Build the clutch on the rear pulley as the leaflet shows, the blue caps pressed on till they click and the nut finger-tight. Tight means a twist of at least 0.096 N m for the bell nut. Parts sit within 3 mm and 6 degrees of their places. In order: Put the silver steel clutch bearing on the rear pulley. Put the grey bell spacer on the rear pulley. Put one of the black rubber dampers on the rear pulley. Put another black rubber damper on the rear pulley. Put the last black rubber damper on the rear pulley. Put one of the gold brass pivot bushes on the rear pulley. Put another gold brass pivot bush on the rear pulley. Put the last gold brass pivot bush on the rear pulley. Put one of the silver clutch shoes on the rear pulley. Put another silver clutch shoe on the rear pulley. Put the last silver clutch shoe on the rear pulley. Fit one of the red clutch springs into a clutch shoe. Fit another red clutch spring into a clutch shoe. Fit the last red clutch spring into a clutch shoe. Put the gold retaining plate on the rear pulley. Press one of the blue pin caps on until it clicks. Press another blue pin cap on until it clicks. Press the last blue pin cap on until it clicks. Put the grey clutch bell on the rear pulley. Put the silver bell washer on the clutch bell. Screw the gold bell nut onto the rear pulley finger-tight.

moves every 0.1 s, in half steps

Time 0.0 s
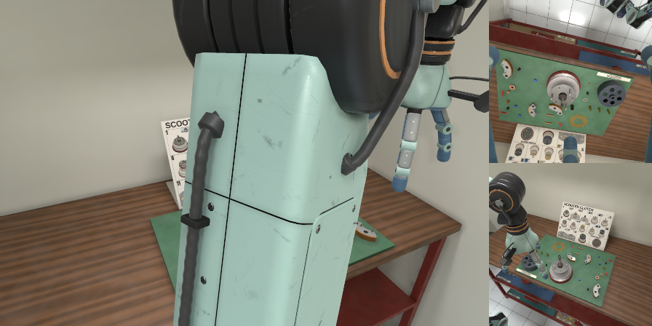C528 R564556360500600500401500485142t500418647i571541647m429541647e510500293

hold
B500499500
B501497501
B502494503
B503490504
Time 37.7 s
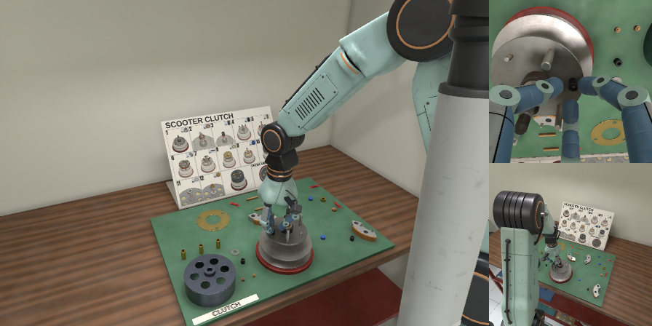C528 R523629409498600502401498515019t500483646i515509647m485509647e568506364

R513418499t500497501i502501500m498501500
R533426507
R557448517t500498500
R578486524500502500500i501501500
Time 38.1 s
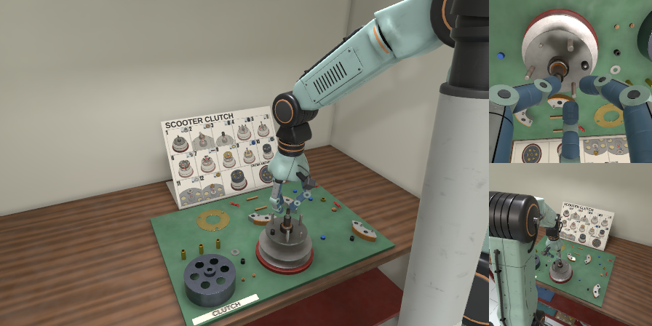C528 R531614410498600502401498515023t500480647i517509647m483510647e578501355

R589514529499506499500
R592534529500508497500
R588544528500506497500
R585548528500506497500
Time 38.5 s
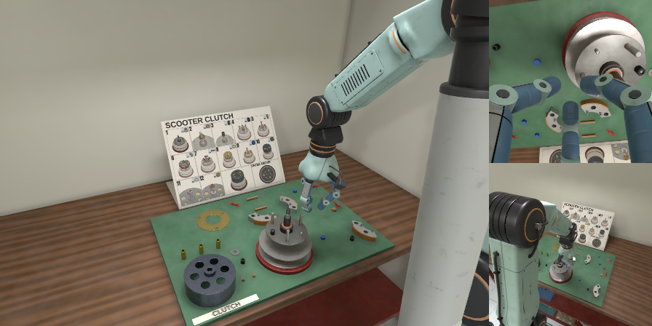C528 R550620416498600501402498519024t500480646i517510647m483510647e581501357

R585552528500506497500
R586554526500506497500
R588552525500506497500
R582552522500506497500
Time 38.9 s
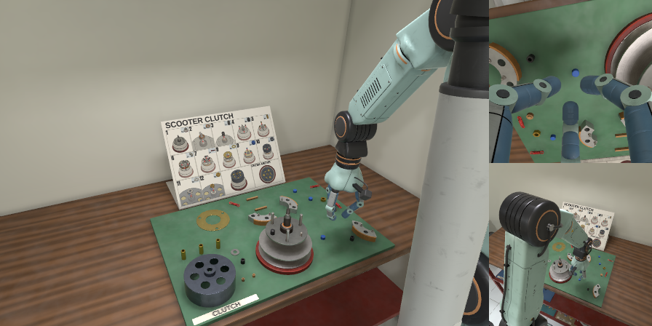C528 R569631422499600500403499524024t500480646i517510647m483510647e582503366

R575554521500506497500
R557552517
R538550513
R520542508
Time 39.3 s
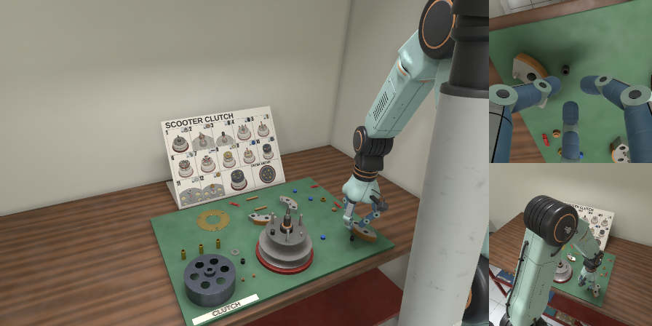C528 R582642426500600500404500526024t500480646i517510647m483510647e585508377

R507530504
R503516500
hold
hold
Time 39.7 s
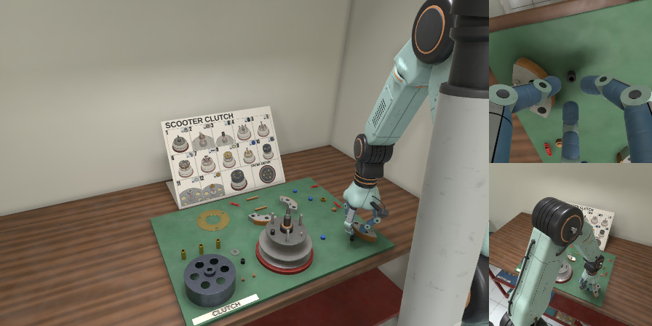C528 R583646426500600500404500526024t500480646i517510647m483510647e585510380

hold
R499518501
R500534503
R501538501
